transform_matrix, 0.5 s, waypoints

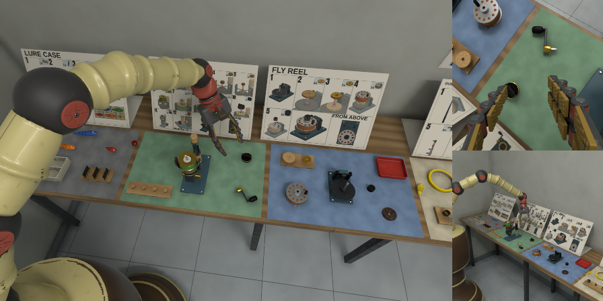R 474 -556 150, -31 -28 -91, -37 92 -15, 62. Base. Camera -58 -470 932, 54 -7 -84, -17 -99 -2
matrix: -0.876 -0.369 -0.311 0.474 -0.288 0.917 -0.277 -0.556 0.387 -0.153 -0.909 0.150; gripper: 0.062
base: 0.000 0.000 0.000

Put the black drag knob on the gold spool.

matrix: -0.379 -0.914 -0.141 0.484 -0.913 0.395 -0.102 -0.599 0.149 0.091 -0.985 0.118
